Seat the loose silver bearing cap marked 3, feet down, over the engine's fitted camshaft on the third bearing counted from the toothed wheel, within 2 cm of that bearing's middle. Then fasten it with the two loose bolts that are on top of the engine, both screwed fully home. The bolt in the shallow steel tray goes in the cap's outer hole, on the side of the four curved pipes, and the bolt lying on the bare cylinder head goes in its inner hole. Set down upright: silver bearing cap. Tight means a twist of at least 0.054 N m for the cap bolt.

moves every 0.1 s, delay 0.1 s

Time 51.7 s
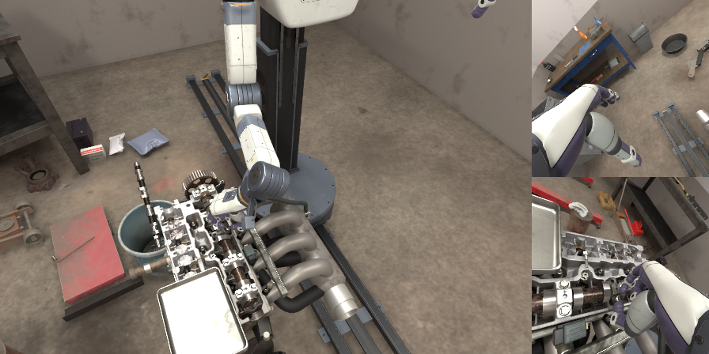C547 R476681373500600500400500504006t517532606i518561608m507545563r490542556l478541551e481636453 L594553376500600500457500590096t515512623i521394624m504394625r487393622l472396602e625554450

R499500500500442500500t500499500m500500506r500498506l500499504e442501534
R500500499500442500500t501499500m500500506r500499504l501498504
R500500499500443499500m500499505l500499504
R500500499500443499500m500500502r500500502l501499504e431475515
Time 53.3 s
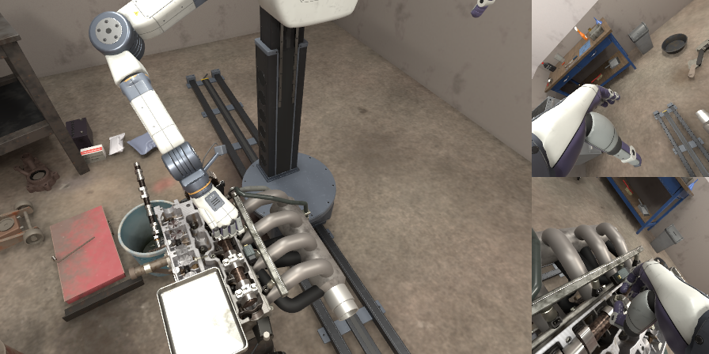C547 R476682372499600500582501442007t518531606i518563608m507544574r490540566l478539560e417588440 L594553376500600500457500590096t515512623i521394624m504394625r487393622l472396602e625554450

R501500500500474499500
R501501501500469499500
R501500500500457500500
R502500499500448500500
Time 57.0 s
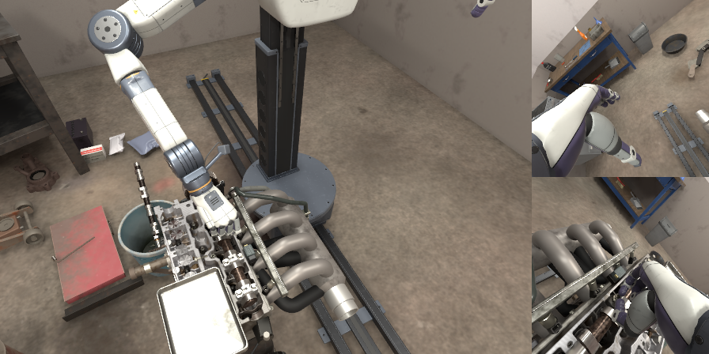C547 R476681372500600500564500424000t516535606i519555607m507545563r490542556l478542551e416589443 L594553376500600500457500590096t515512623i521394624m504394625r487393622l472396602e625554450

R501502502500523500500
R502502502500525500500
R502503502500536501500
R501502502500549501500
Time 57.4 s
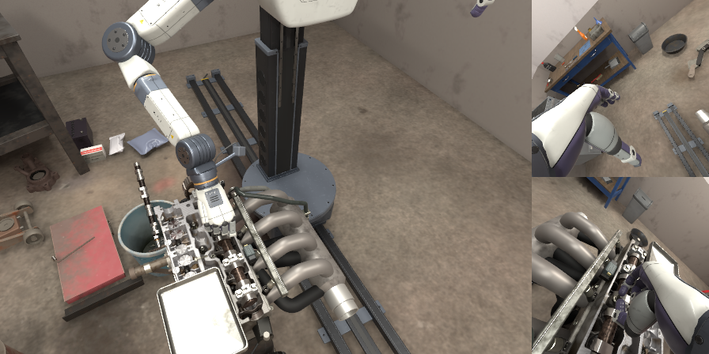C547 R476681372500600500531500405000t516535606i519555607m507545563r490542556l478542551e420603456 L594553376500600500457500590096t515512623i521394624m504394625r487393622l472396602e625554450

R501502502500557500500
R501502502500559501500
R502502502500559501500
R502502501500558501500
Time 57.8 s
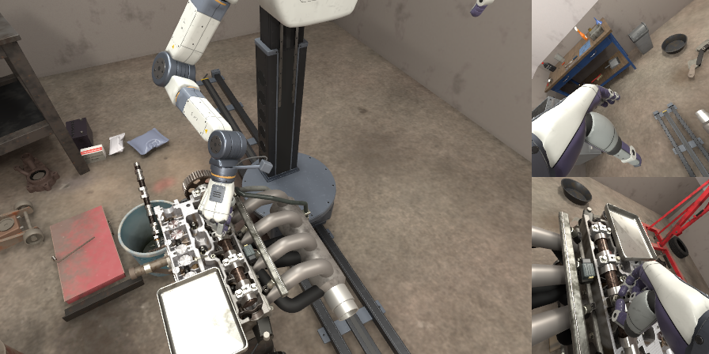C547 R475681373501600500451500413000t517535606i519555607m507545563r490542556l478542551e445628467 L594553376500600500457500590096t515512623i521394624m504394625r487393622l472396602e625554450

R503502501500557501500e569527485
R503502500501557501500
R503502499501557500500
R503502499501558500500
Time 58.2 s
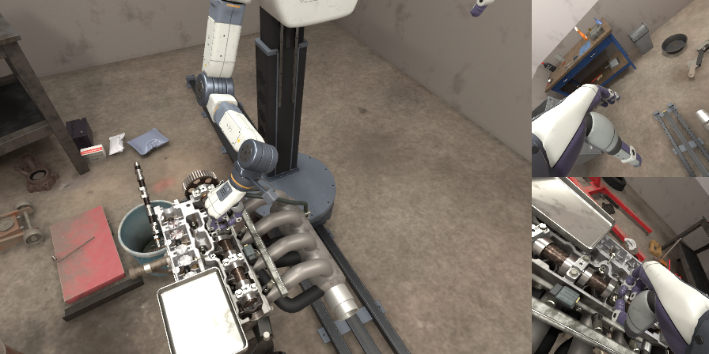C547 R476681374501600499403501475000t516535606i519555607m507545563r490542556l478542551e472636459 L594553376500600500457500590096t515512623i521394624m504394625r487393622l472396602e625554450

R503502499501558501500e554492460
R503502498501553501500
R503502498501534501500
R502502498501514500500
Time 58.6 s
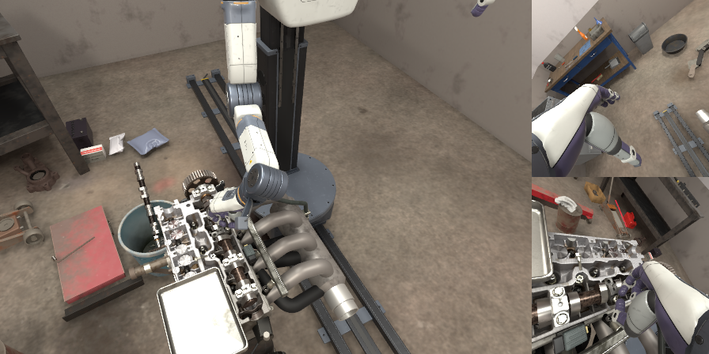C547 R477681374500600499410500544000t516536605i519556607m507545563r490542556l478542551e489633445 L594553376500600500457500590096t515512623i521394624m504394625r487393622l472396602e625554450

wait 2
Rt501505498i501494497r500501500
Rt500502499i500498499
Rt500499500i500501500r500499500
R501502498500495500500t500496501i500503500r500499500
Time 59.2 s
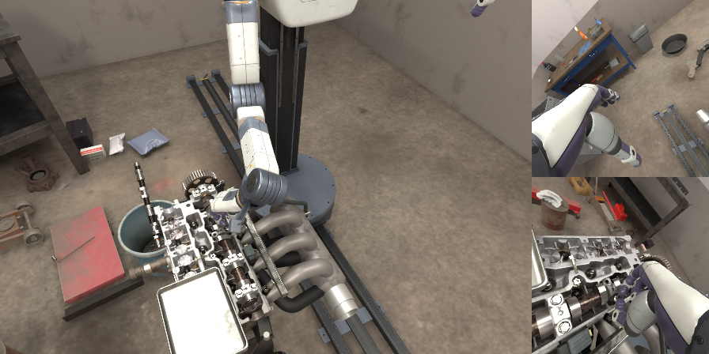C547 R477681374500600500411500546000t516536605i519556608m507545563r490543556l478542551e489633444 L594553376500600500457500590096t515512623i521394624m504394625r487393622l472396602e625554450

R500501499500476500500t500495502i499504500
R499500500500456500500t500497500
R498500501501445500500i499503500m500500501e451510536
R498500500500443500500i500502500m500499505r500498503l500499501
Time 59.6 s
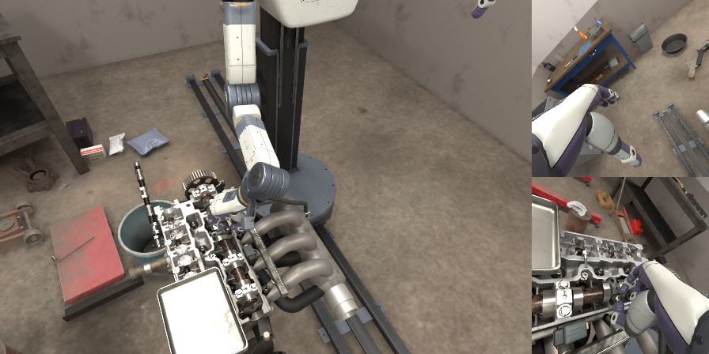C547 R477682373500600500400500506006t516532606i518560608m507545563r490542556l478542551e478636455 L594553376500600500457500590096t515512623i521394624m504394625r487393622l472396602e625554450

R499500500500442500500t501500500m500498507r500499506l501498505
R499500499500443499500i500501500m500499507l500498504e436488526
R499500499500444499500m499500506r500500503
R499500499500443499500r500500502l501498503
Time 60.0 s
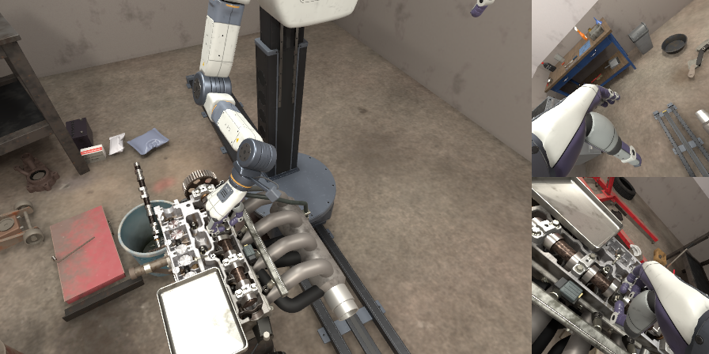C547 R476682373499600500427500431006t517532606i518562608m507543571r490540562l478539555e453632466 L594553376500600500457500590096t515512623i521394624m504394625r487393622l472396602e625554450

R500500498500442499500t500499501r500500502l501499503e431460500
R500499498500443499500r500500502
R500499498500443499500m500500501r500500502e439439472
R501500498500445498500r500500502l500500501
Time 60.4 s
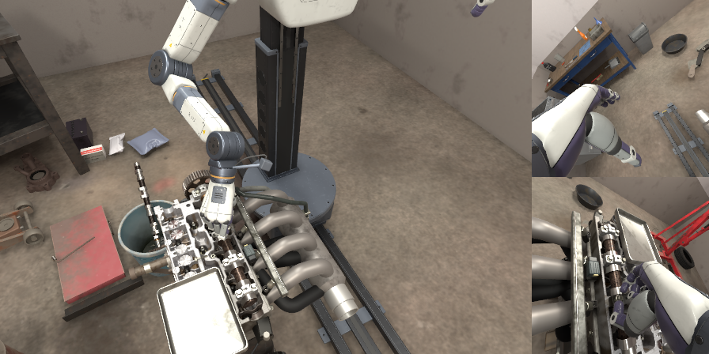C547 R476682373499600501502501400007t517531607i518563608m506543573r490540564l479538558e426613462 L594553376500600500457500590096t515512623i521394624m504394625r487393622l472396602e625554450

R499499497500457498500
R498498497499471498500l500501501
R499498498500476499500l500501501
R499498499500477499500
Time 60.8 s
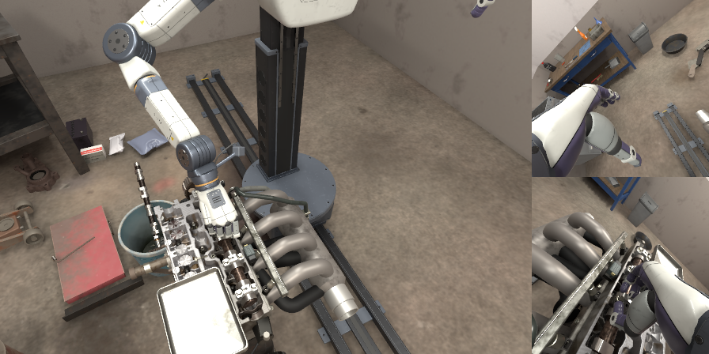C547 R477682373500600500556500417007t517531607i518563608m506543574r490540566l479539559e417593447 L594553376500600500457500590096t515512623i521394624m504394625r487393622l472396602e625554450

R498499498500478500500
R498500498500478500500
R500499498500477500500
R501499499500476499500
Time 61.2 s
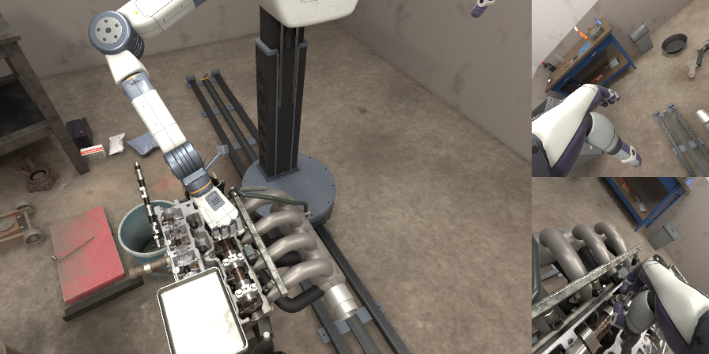C547 R476682372499600500579501439007t517531607i518563608m506543574r490540566l479539559e418588440 L594553376500600500457500590096t515512623i521394624m504394625r487393622l472396602e625554450

R502500500500476499500
R501500500500471500500
R501500500500459500500
R502500499500448500500
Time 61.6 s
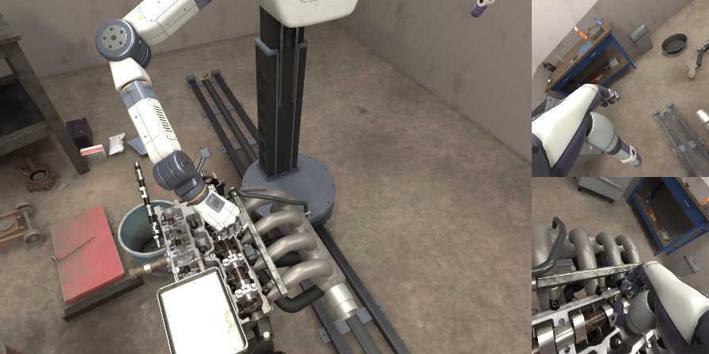C547 R477682372499600500597501475007t517531607i518563608m506543574r490540566l479539559e423595438 L594553376500600500457500590096t515512623i521394624m504394625r487393622l472396602e625554450

R502500500500443500500
R502500501500442500500
R501500501501442501500
R501500501500442501500
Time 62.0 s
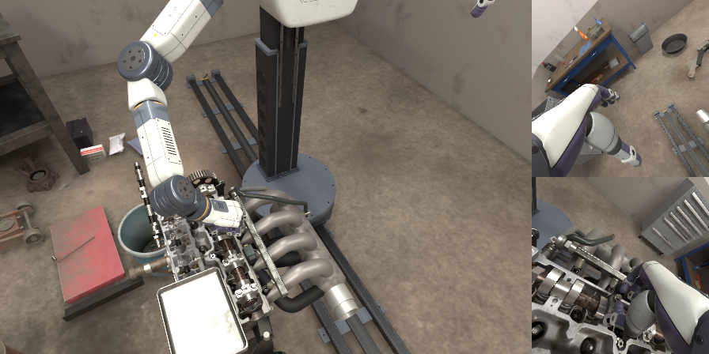C547 R478682373501600499585499552007t517531607i518563608m506543574r490540566l479539559e439602425 L594553376500600500457500590096t515512623i521394624m504394625r487393622l472396602e625554450

R500499501500443501500
R499500501500451502500
R499500500500472502500
hold
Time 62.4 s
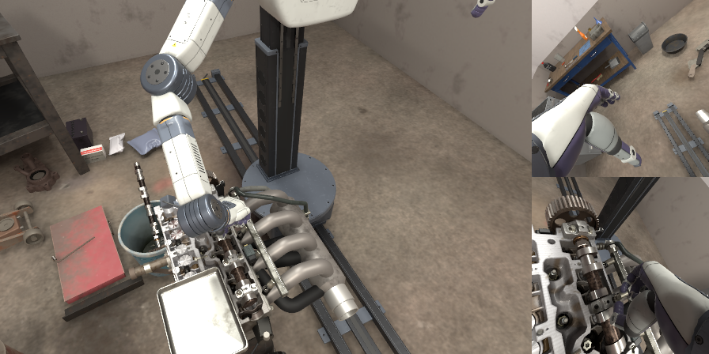C547 R478681373501600500529500596007t517531607i518563608m506543574r490540566l479539559e450602417 L594553376500600500457500590096t515512623i521394624m504394625r487393622l472396602e625554450

hold
hold
hold
Rt500505500i500495500
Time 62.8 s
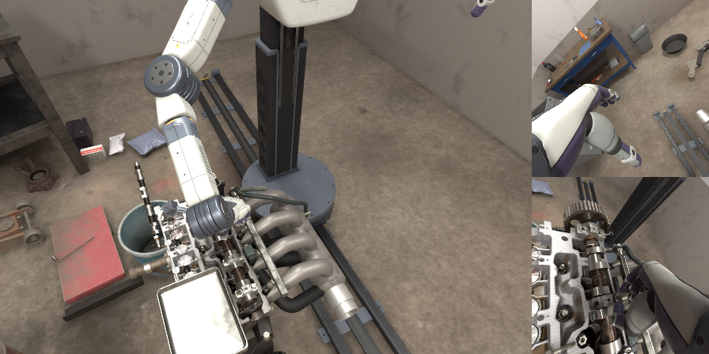C547 R478682373500600500526500596007t517531607i518563608m506543574r490540566l479539559e450602417 L594553376500600500457500590096t515512623i521394624m504394625r487393622l472396602e625554450

hold
Ri500495500
R500500500500501500500i500495500
Rt500497500i500499500
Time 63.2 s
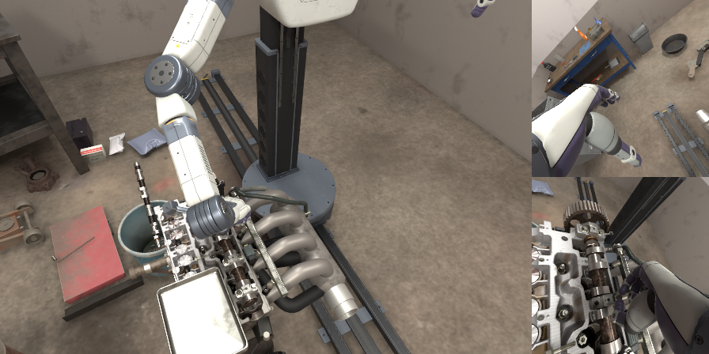C547 R478682373500600500527500596000t517535607i518558608m506543574r490540566l479539559e450602417 L594553376500600500457500590096t515512623i521394624m504394625r487393622l472396602e625554450

R500500500500504500500t501500498i501497498m500500499
R500500499500523500500t501504497i501495497m500500497r500500497l500500497e488498506
R499501498500544500500t501506496i501493496l501500497
R498501499500555500500t501504498i501495497m500500497r500500497
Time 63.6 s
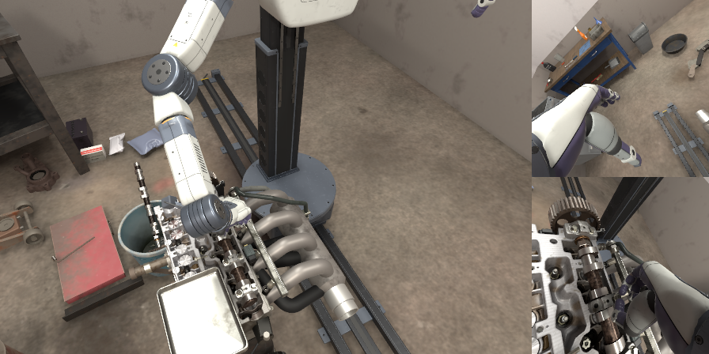C547 R478681373500600500555500583000t517536605i519557607m506543572r490540564l479539557e446601420 L594553376500600500457500590096t515512623i521394624m504394625r487393622l472396602e625554450

R497501499500557500500t501504498i501494497m500500497r500500497l501501498
R497501500500558499500m500500497l500500498
R497501500500558499500t501506498i501493497m500500497r500500497l500500498e456488535
R497501501500557500500m500500497r500500497l500500498
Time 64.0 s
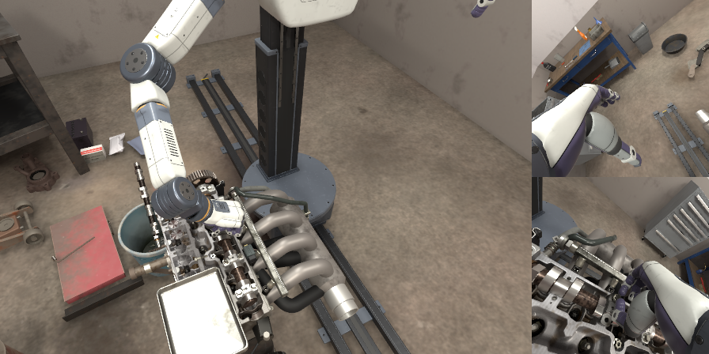C547 R477681372500600500599500517000t517536605i519556607m506543568r490540561l479540555e429599433 L594553376500600500457500590096t515512623i521394624m504394625r487393622l472396602e625554450

R498501501500555500500m500500497l500501498
R498501501499544499500t502507498m500500497r500501497l500501498e475478516
R499502501499532499500
R499502501500525500500m500501498l500501498
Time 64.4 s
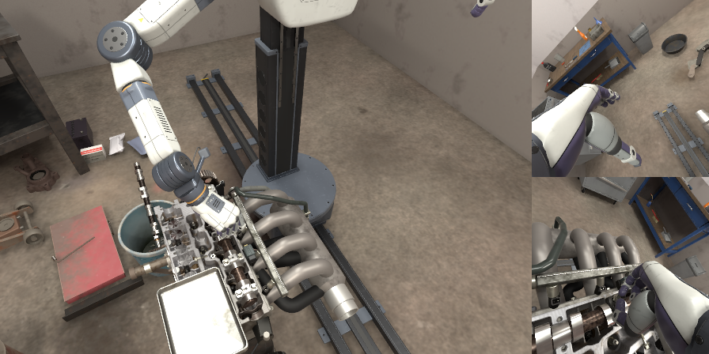C547 R477681372500600500589500455000t517536606i519556607m506543564r491541557l479541552e419591440 L594553376500600500457500590096t515512623i521394624m504394625r487393622l472396602e625554450

R499502502500523500500r499501499
R500502502500522500500
R501502502500522499500e496500507
R502502502500523499500m500501499r500502499e498516519
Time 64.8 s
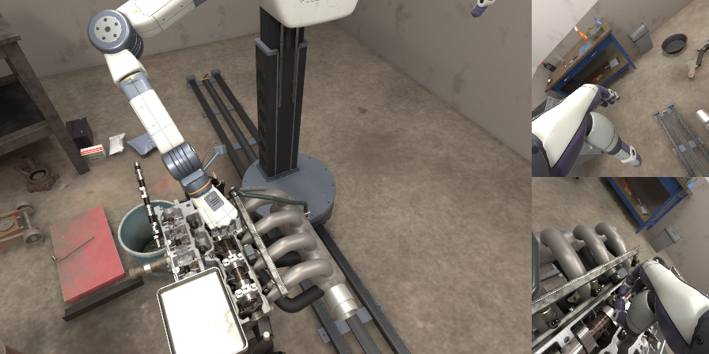C547 R476681372500600500571500429000t517536606i519555607m506544563r490542556l478541551e416587441 L594553376500600500457500590096t515512623i521394624m504394625r487393622l472396602e625554450

R502502502500523499500
R501502502500523500500
R502503502500525500500e509540533
R502503502500537500500
